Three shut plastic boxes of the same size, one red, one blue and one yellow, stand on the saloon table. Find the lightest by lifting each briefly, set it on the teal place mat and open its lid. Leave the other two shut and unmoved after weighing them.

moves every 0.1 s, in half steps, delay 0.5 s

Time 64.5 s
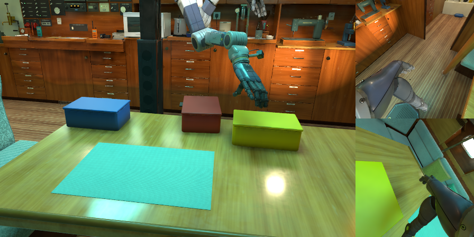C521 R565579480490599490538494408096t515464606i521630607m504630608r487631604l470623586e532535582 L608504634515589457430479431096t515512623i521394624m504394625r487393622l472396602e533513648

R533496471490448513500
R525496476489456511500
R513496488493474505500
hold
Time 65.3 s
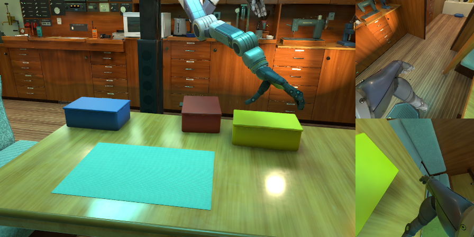C521 R581578463488591461596500471096t515464606i521630607m504630608r487631604l470623586e532520559 L608504634515589457430479431096t515512623i521394624m504394625r487393622l472396602e533513648

R498506502e506502497 L498508502e500508500
R498522502e506518497 L498524502e500524500
R499538504e501532496 L498540502e500540500
R499548504e499534494 L498550502e499548504
R498542502e499532494 L498544502e498542502
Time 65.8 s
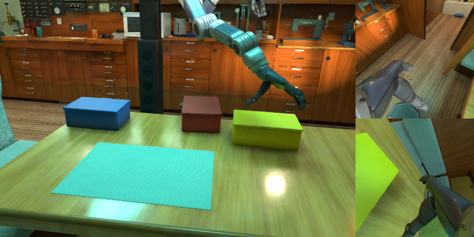C521 R582578463489591461596500473096t515464606i521630607m504630608r487631604l470623586e532519558 L608504634515589457431479431096t515512623i521394624m504394625r487393622l472396602e533513648

R498536502e501532494 L497538504e500538500
R496534503e501534496 L497536504e500538498
R499534504e501536496 L498536502e502536498
R499526504e502538498 L498528502e505532495
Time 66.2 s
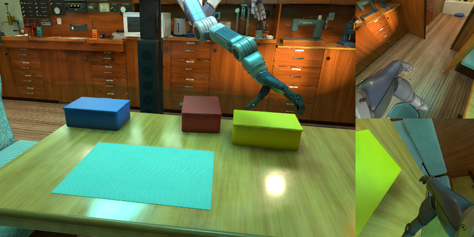C521 R582582463489591461596500472096t515464606i521630607m504630608r487631604l470623586e532523558 L608508634515589457431479431096t515512623i521394624m504394625r487393622l472396602e532518648

R498512502e502528500 L498514502e505520493
hold
hold
hold
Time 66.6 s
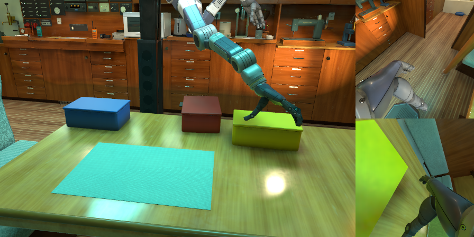C521 R582593463489591461596500472096t515464606i521630607m504630608r487631604l470623586e532531557 L608518634515589457430479431096t515512623i521394624m504394625r487393622l472396602e532527649

L499500504
R499500504
R499514504
R499534506
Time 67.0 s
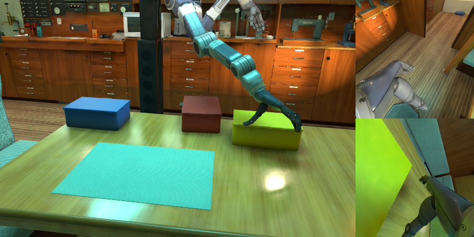C521 R582597462489591461596500472096t515464606i521630607m504630608r487631604l470623586e533537558 L608522634515589457430479431096t515512623i521394624m504394625r487393622l472396602e533532648

R499542508
R499540508
R500530512
R500520518
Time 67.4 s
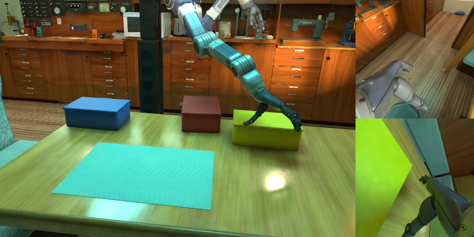C521 R582598463489591461596500472096t515464606i521630607m504630608r487631604l470623586e533537558 L608522634515589457430479431096t515512623i521394624m504394625r487393622l472396602e533532648

R504510532500498500500
R508502545
R510500557
R510498561
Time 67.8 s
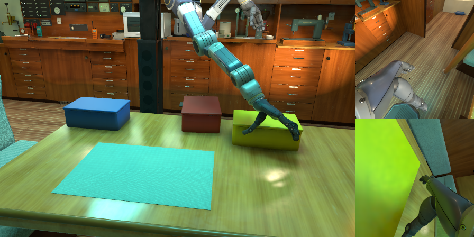C521 R582607464489591461596500472096t515464606i521630607m504630608r487631604l470623586e532536556 L608522634515589457430479431096t515512623i521394624m504394625r487393622l472396602e533532648

R510498563
R510498563
R512498563
R512500563i501500500
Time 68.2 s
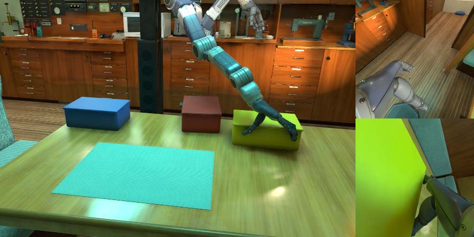C521 R583609469489591461596500473096t515464606i521630607m504630608r487631604l470623586e532542562 L608522634515589457431479431096t515512623i521394624m504394625r487393622l472396602e533532648

R512500563
R510498561t500499499
R510498561
R510498561
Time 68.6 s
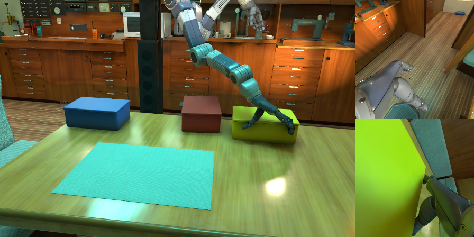C521 R586609482489591461596500473096t515464606i521630607m504630608r487631604l470623586e531551575 L608522634515589457431479431096t515512623i521394624m504394625r487393622l472396602e533532648

R509500551
R507498535t501500500
R501488510
R496474488
